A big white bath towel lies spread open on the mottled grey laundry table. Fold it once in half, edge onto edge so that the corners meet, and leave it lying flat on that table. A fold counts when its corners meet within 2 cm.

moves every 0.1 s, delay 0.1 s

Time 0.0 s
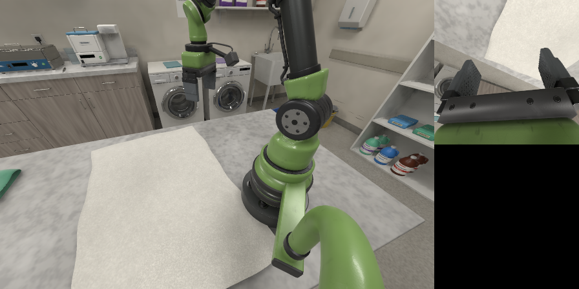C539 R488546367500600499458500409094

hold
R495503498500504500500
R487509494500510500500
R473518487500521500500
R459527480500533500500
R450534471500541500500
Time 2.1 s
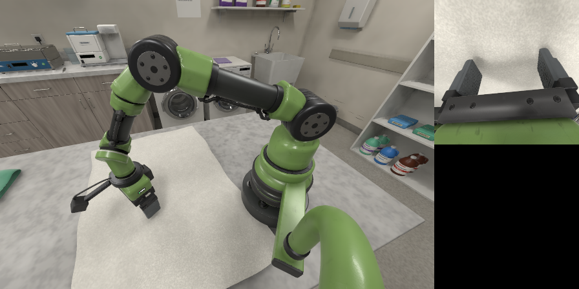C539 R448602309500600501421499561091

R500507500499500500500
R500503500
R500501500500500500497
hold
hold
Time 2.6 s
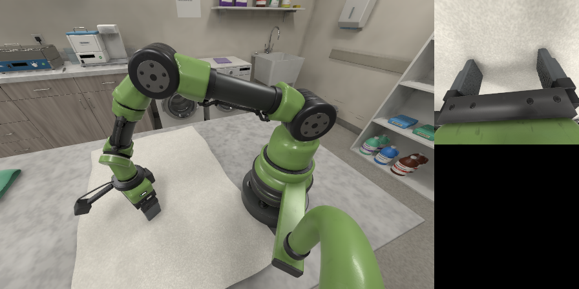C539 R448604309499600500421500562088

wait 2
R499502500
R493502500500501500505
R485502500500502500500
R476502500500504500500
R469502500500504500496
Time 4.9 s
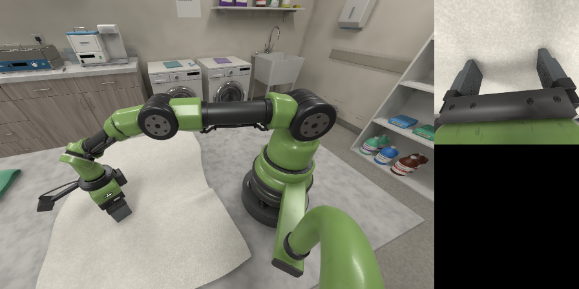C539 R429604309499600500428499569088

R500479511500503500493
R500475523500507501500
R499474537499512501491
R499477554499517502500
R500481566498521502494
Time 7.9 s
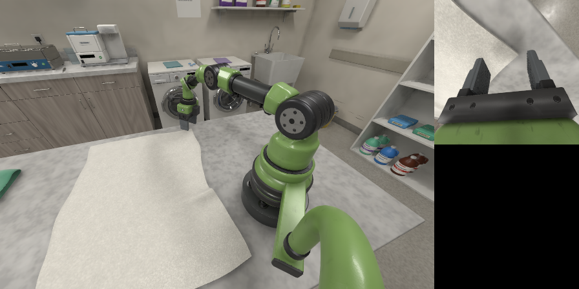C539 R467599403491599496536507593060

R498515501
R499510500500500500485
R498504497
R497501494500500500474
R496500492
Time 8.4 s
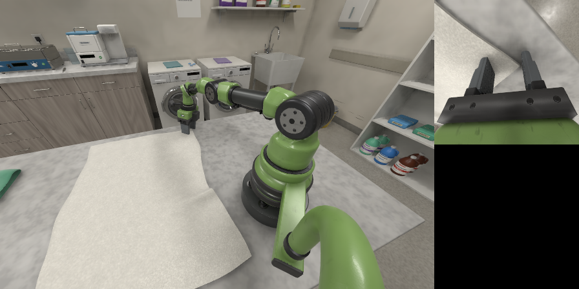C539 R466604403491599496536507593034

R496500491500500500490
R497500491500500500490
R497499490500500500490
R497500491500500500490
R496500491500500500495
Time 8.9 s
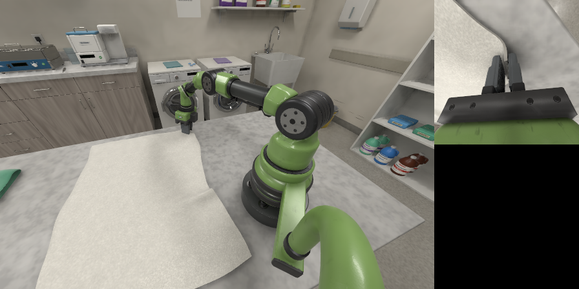C539 R465604399491599496536507593010

R497500494500500500495
hold
hold
hold
R501496503500500500490
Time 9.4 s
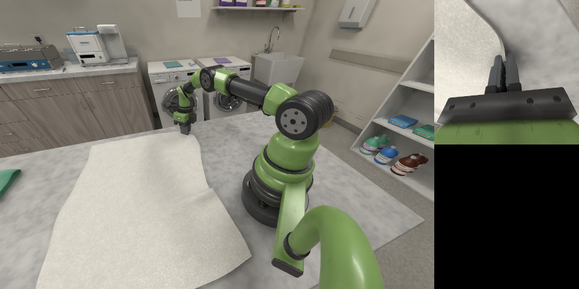C539 R464604397491599496536507593004

R501492507
R500487514502500501500
R498484520505501501500
R493485524510501503500
R488488527514501505500
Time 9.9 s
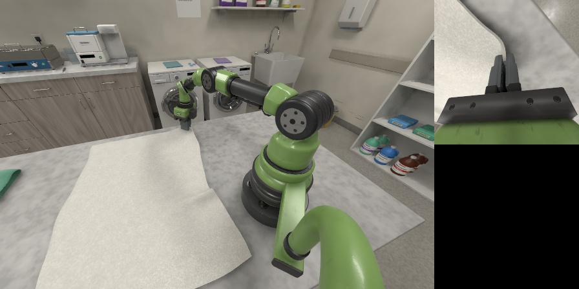C539 R464600402490599499536505593003

R483491528518501507500
R482492528519501508500
R484493523517501507500
R488495518513501505500
R492497510508501503500
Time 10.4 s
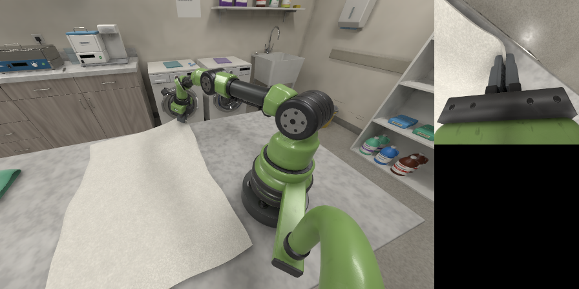C539 R457596412481596522538486591003

hold
hold
R500500501
hold
hold
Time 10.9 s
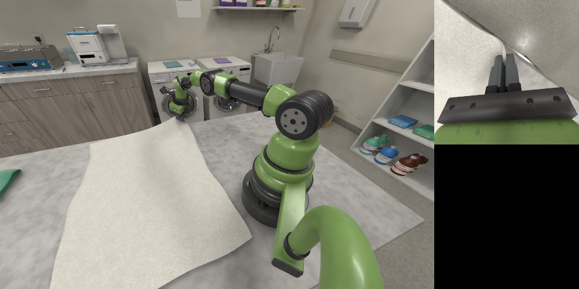C539 R456595414479594527539483590003

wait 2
R501495497500498499500
R502489492500496498500
R504479483499493497500
R507471476499490496500
R509462467498486495500
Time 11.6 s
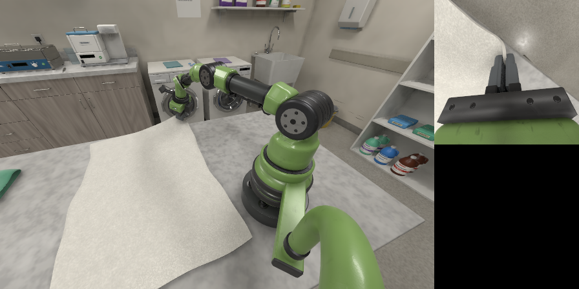C539 R457592412480594526535482592003

R511456460497483494500
R514453455496481493500
R516454452496480492500
R519458449495480492500
R521462446495479492500
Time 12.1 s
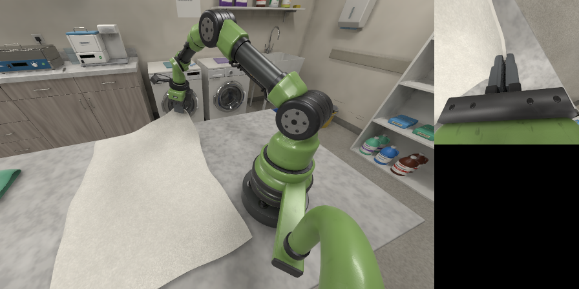C539 R461574396482597518511484598003

R523467443495479492500
R523471441495478492500
R524476439495479491500
R524481437495479491500
R525486436495479491500
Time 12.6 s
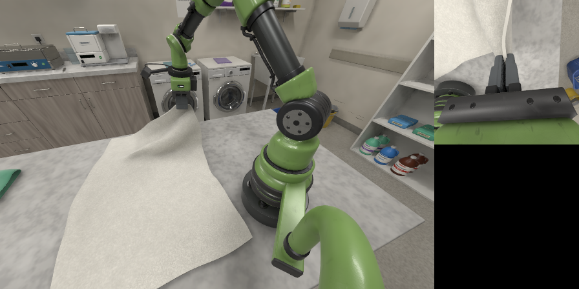C539 R471560372489599508480490597003

R526491436495479492500
R526496436494479492500
R526500437494479491500
R526505438493479490500
R526509439492479490500
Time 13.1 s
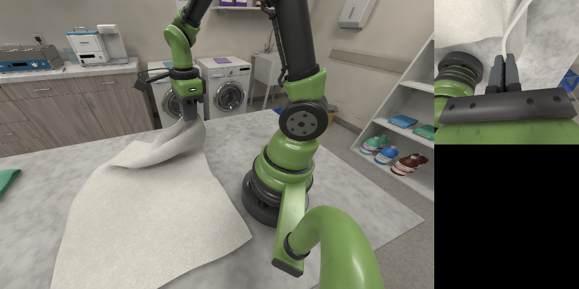C539 R482556345499600500451499587003

R526512441491479490500
R526515443491479490500
R526517445491479490500
R527520447490479489500
R528522450490480489500
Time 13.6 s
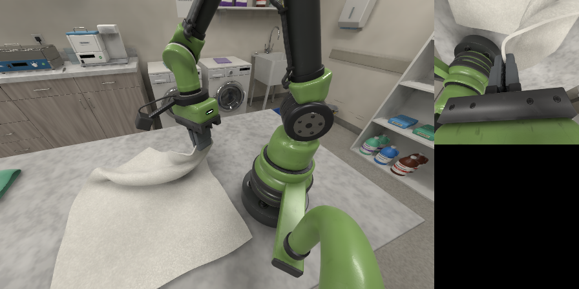C539 R493562320515599492428516568003

R528525454491481490500
R528527458492482491500
R528529463492484492500
R526528470493486493500
R522525478495489495500
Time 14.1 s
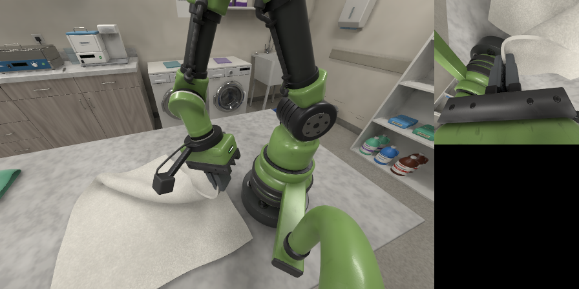C539 R505572301531594487416534543003

R517519485497493496500
R512514490498495497500
hold
R503504498
R501501499
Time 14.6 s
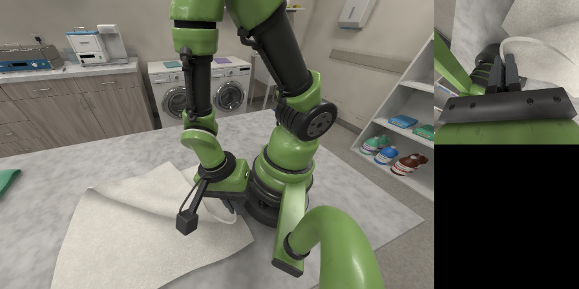C539 R512580294538591487414540532003

R500500499499500500500
R500500500
R500500500
hold
hold
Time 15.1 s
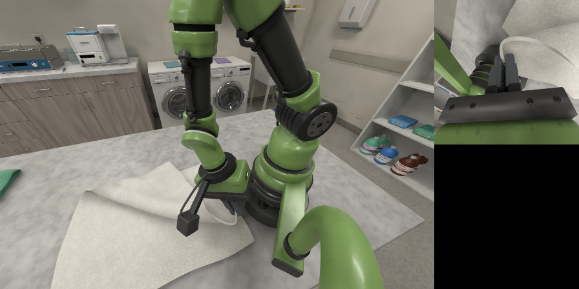C539 R512580294538591486414540531003

hold
R501505498
R501510497
R502519494
R502524493
R503529492
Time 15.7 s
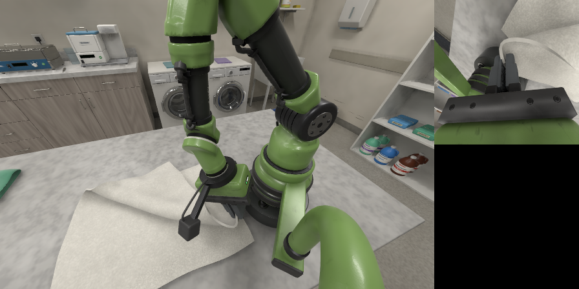C539 R512583293538591486414541531003

R502529492
R502527494
R501523496
R501517499
R500511500
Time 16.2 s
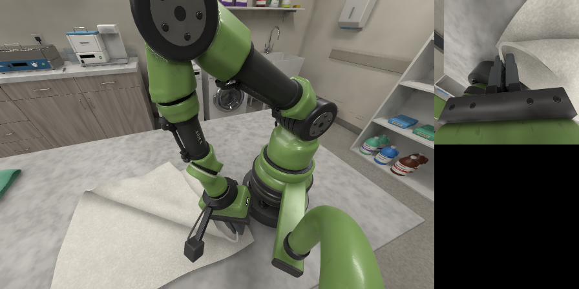C539 R513595290538591486414541531003

R500506500
R500503500500500500520
hold
hold
hold
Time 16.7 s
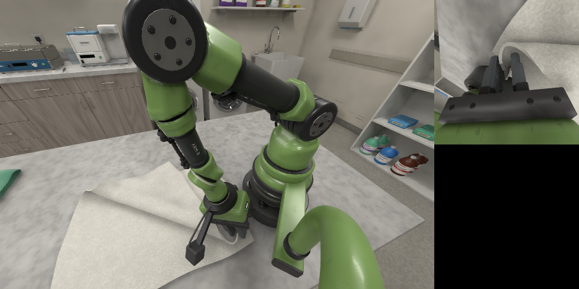C539 R513598290538591486414541531023

hold
hold
hold
R498495500
R496489501
R491479503
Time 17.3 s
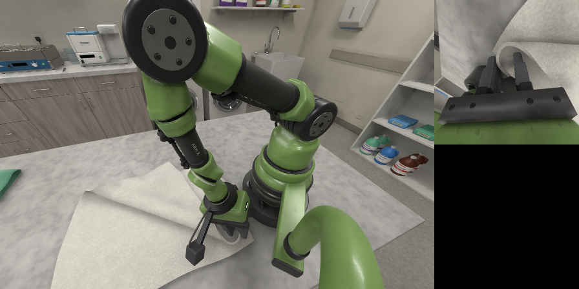C539 R513598290538591486414541531023

R487471507499500500505
R476466512498496502500
R465465517496491506503
R453471521493481511500
R445480523490471517507
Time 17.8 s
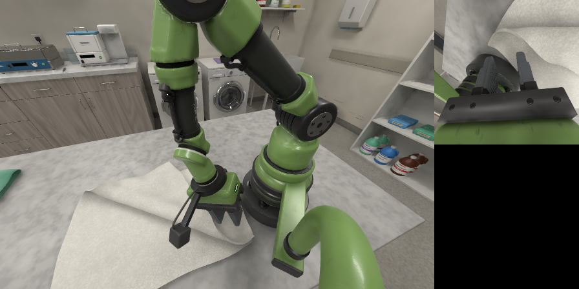C539 R506586293537592485412539527031

R441489525489462520500
R440495528490457522507
R441499534492454521500
R444502539494452520508
R449506545497450518500
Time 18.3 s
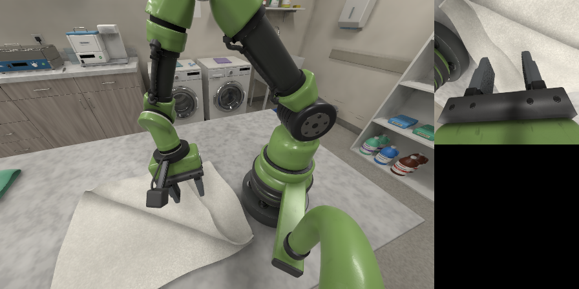C539 R482581305518597485405514474045

R454509550499449517500
R460513555502449514500
R465515559503448512500
R472518562505449509500
R478519562506451507504
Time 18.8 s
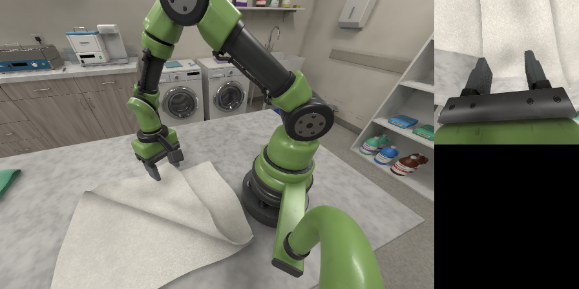C539 R462585326505600491446495416053

R485517554506459505500
R490513541505469503497
R494508525503481502500
R497504512
R499502504
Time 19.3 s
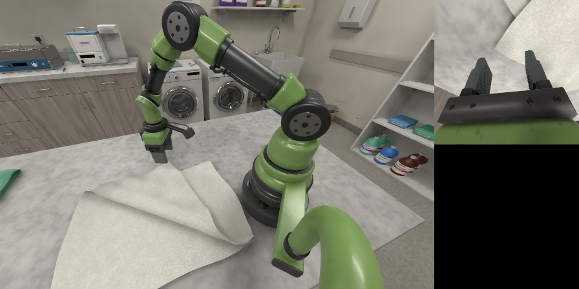C539 R456591346500600499499499400054

hold
hold
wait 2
R501506500499501500500
R501513500497501500500
R502523500495502500500
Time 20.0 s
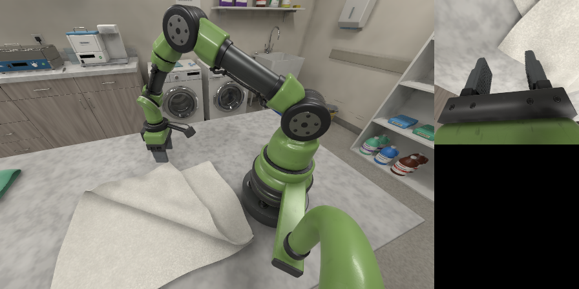C539 R455592347500600499502499400054

R502529500494502500500
R502528500494502500500
R501524500496502500500
R501516500
R500510499499501500487
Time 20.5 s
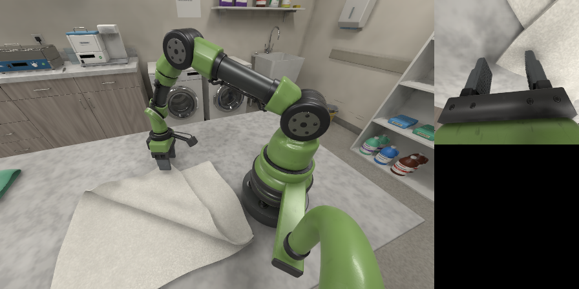C539 R456602348500600492499492400054

R500504497500500500500
R500502494500500500479
R500500492
R500500491500500500490
R500500491500500500490
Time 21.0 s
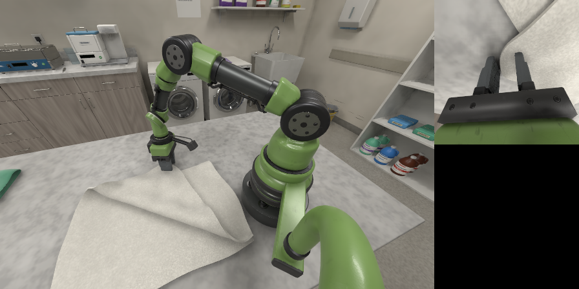C539 R456604346500600491498491400027

R500501491500500500491
R500501490500500500491
R500501491
R501500493500500500495
hold
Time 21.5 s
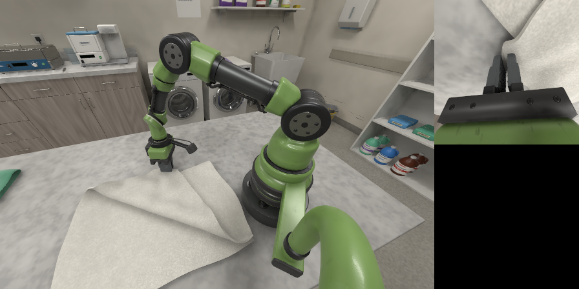C539 R456604342500600491498491400007

hold
R500501499
hold
hold
R499497499
R498492499
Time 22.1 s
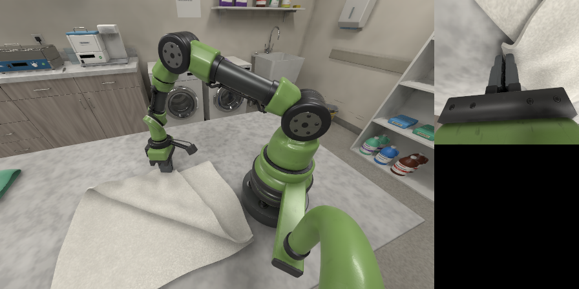C539 R456604341500600491498491400003

R496484497
R495477495
R494467490499502501500
R493460485499503502500
R493454478498505503500
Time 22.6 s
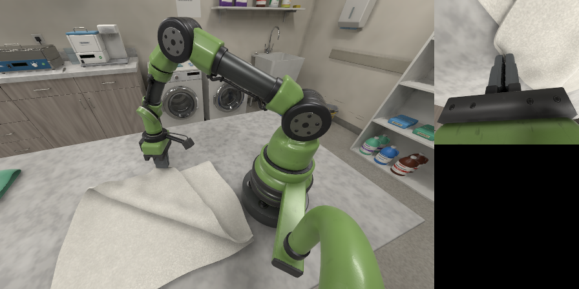C539 R454595339499600491497491400003

R492452472497506503500
R491454465496508504500
R488458460496509504500
R485465454496509505500
R481471451496509505500
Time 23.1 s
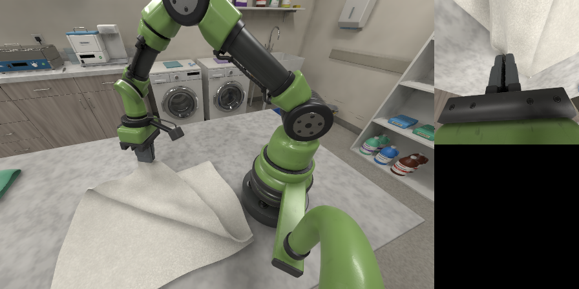C539 R450576326492599487488487402003

R477479448496509505500
R475485446495509505500
R475493445495510506500
R476500444495510506500
R478508443495510506500
